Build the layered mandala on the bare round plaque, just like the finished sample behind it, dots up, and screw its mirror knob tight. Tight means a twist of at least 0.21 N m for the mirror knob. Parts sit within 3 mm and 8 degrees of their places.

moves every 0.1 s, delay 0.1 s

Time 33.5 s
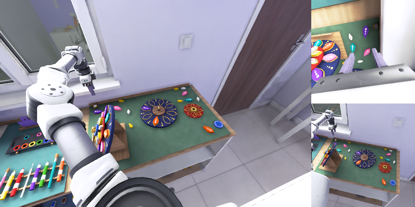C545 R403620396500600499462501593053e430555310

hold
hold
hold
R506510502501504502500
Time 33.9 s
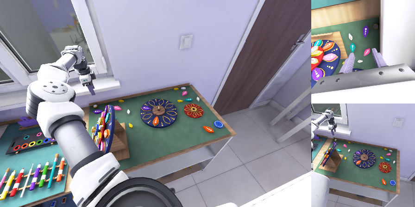C545 R403620396500600499462501593053e430555310

R514520504502510503500e497496496
R523534507502520506500e497499496
R529542509502528509500e496506498
R533549511501534512500e498513503
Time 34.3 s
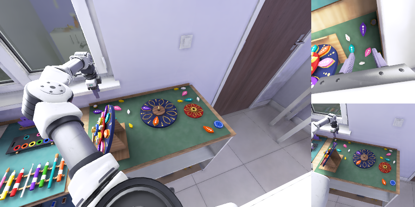C545 R410629398495600502480497598053e429554309

R533549512501536513500
R532549512499534512500
R530548511499529511500
R521540509499519507500
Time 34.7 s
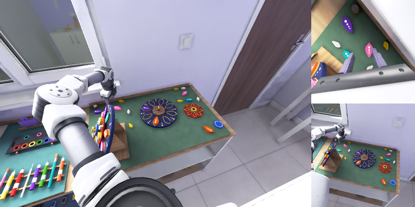C545 R423649402481598508528498596053e430559311

R511530505500509504500
R503517503
R500509501
R499502501500500500500
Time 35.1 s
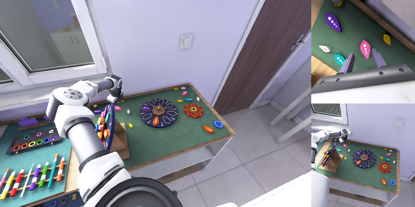C545 R427660404477597511540499592053e433565316

hold
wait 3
R499504504499500500493
R497508508499501499500
R497513508
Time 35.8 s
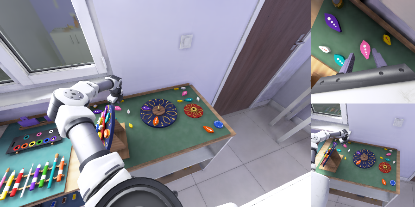C545 R427660405477597510540500592053e433566316

R496514504
R497515502500500500504
R497513501
R498511501
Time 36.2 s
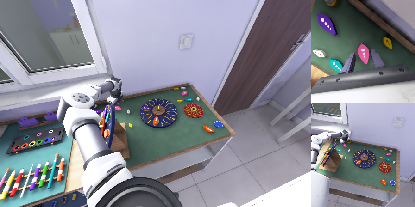C545 R425665407478597510541500591046e435572318

R498507501
hold
hold
hold
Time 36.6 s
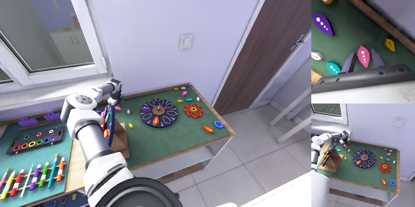C545 R425669407478597510541500591046e436574319

R500500500500500500479
hold
hold
hold
hold
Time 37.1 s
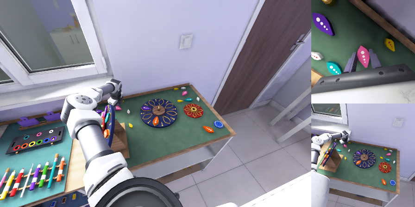C545 R425669407478597510541500591035e436574319

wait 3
R502490499
R507480497500499500500
R519470492500492500500
R533469486500485500500
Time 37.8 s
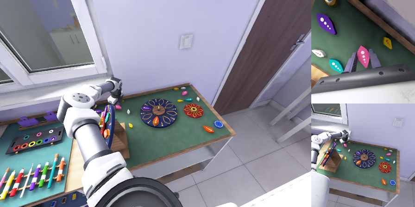C545 R427664406478597510540500592035e435571318

R547477482500477500500
R555489478499471500500e511483505
R561498476499466499500e514493510
R561500476499465499500
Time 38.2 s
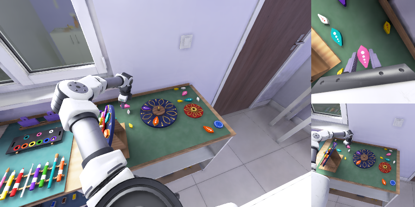C545 R445656399475597502507500600035e437561318

R562500476499465499500
R561500476499467500500
R558501478499472500500
R552503480500478500500
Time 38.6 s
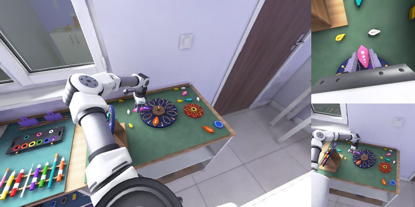C545 R469656389477597490462500592035e444558323

R538507486500487499500
R523511492500494499500
R509510497
R502507499
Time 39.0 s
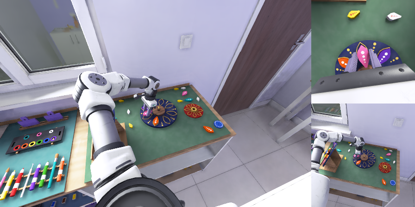C545 R483659384479597487447501585035e450558326

hold
R500501500
hold
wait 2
R498502497500500501500
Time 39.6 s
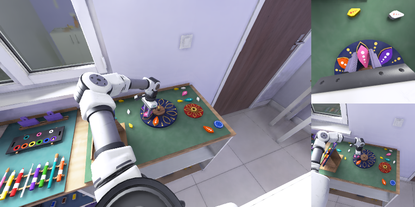C545 R483660384480597487447501585035e450559326

R497504495
R497507496
R498509499
R499508500
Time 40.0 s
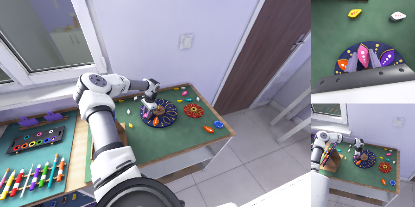C545 R482662382479597487447500585035e449560326

R500506500
R500504500
R500504500
hold
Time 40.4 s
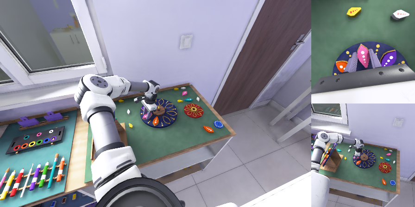C545 R482664382479597487447500585035e449561326

hold
R500501500500500500514
R500500500500500500506
hold
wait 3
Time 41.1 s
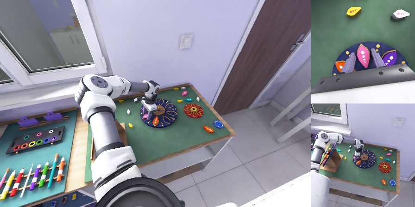C545 R482664382479597487447500585043e449561326

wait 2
R505489501
R513479501500502500511
R533476497499508499500
R552483490498514498500
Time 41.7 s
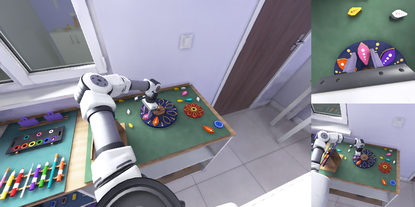C545 R484660383479597487448500585041e450559326

R566492485497520497500
R570498484498523496500
R571501483498527495500
R572500483498529494500
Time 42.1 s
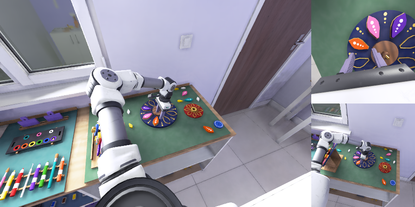C545 R507656378479597489470504595052e459557330

R572500483498531493500
R572501483498531492500
R572501483499531492500e535507509
R572501483500530492500
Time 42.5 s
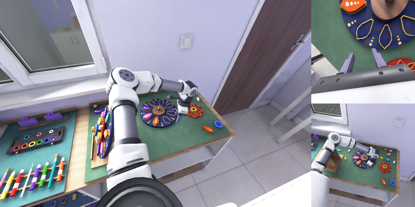C545 R535656371485599494512508599052e472561335

R573500483501528492500
R572501483501526492500
R569501483501522493500
R564502484501518494500
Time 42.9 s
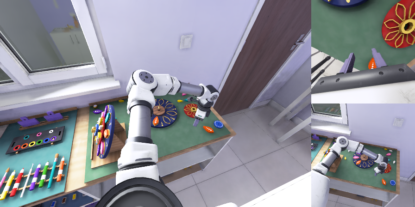C545 R564656364494600499550504586052e488564338

R548506488501511496500
R530511493500505498500
R512510498
R504507499
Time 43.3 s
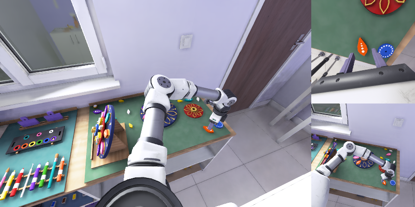C545 R584659359499600500565501576052e502570338

hold
hold
R499500501
hold
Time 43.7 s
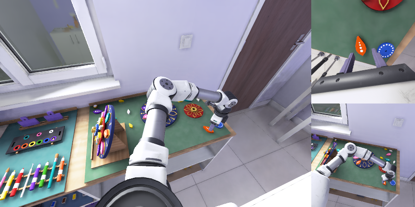C545 R585661358500600500565501576052e503571338

hold
hold
R498508498501501500494
R495515497501502500500
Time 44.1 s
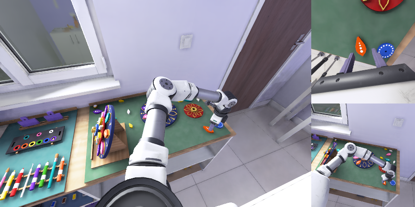C545 R585661359500600500565500576052e503571338

R496519497
R498516499500501500504
R500512499
R500507500
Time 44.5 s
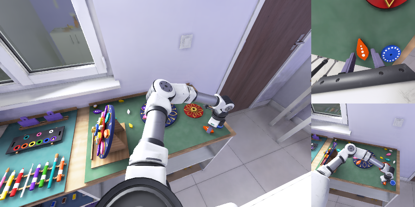C545 R584667358500600500566500575046e502574338

hold
hold
R500500500500500500479
hold
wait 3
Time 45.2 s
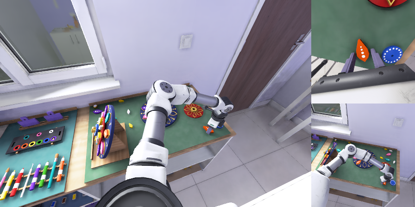C545 R584669358500600500566500575046e503575338

hold
hold
hold
R499488501
R496476503500497500500
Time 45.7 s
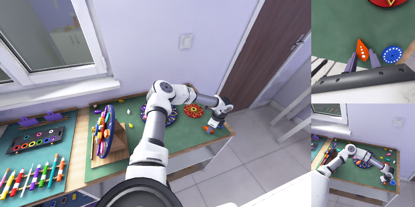C545 R584668358500600500566500575035e503575338

R484467514500488499500
R469470525500478500500
R454480539500468500500
R448492544499461500500
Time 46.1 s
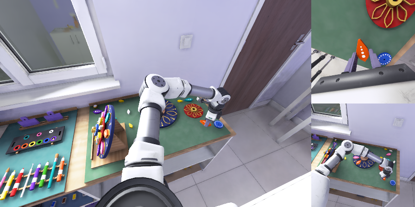C545 R576657365500600501550499587035e496568338

R445499546499455499500
R445500546500452500500
R445499546500450500500e477496497
R446499546500449500500
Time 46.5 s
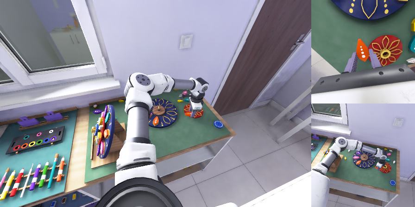C545 R554656383500600500489500599035e483567337

R446499547500449500500
R446500546500450500500
R445500546501453500500
R445501545501457500500
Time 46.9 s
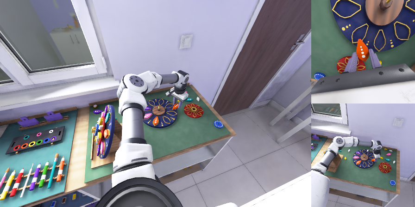C545 R533656402500600500428500569035e477567337

R448502544500463500500
R453505540500470500500
R466512528500481500500
R480517516501491500500
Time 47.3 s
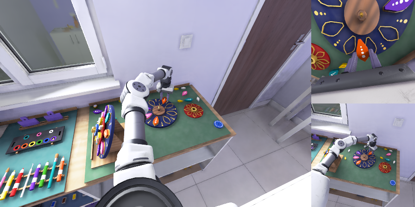C545 R513657418500600500404500527035e479574338

R493515507
R498508503
R501503501
R501501500
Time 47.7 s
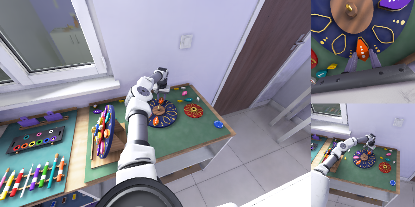C545 R510662421500600500403500523035e482580338

hold
hold
hold
R500503500499500501500
R500506500
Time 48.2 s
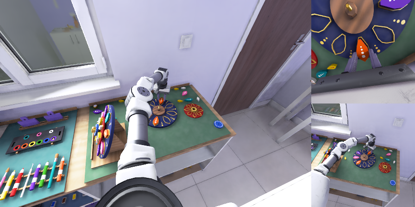C545 R510662421500600500403500523035e482580338

R500507499499500501500
R499505500
R500504500
R500504500
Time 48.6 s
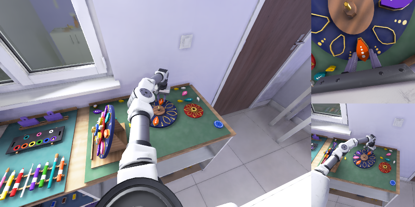C545 R510664421499600499403499523035e484582338

hold
hold
R501501500500500500514
R501501500500500500507
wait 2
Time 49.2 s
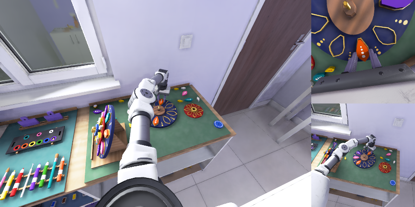C545 R510665421499600499403499523035e484583338

hold
hold
R497489500
R492479499500500500540
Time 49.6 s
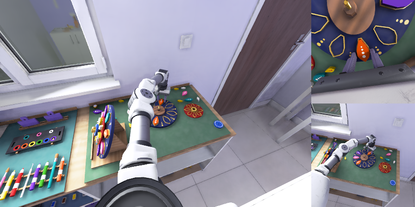C545 R510665421499600499403499523042e484583338

R474476494502499500540
R456483488503498500540
R440492485505496500535
R436497484506496500500
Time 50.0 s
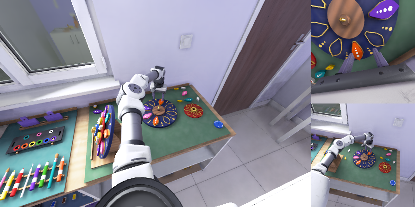C545 R501658419499600502402498522064e471575336

R434500483508495500500e442478475
R435499483508495500500
R434499484509495500500
R435499484509495500500
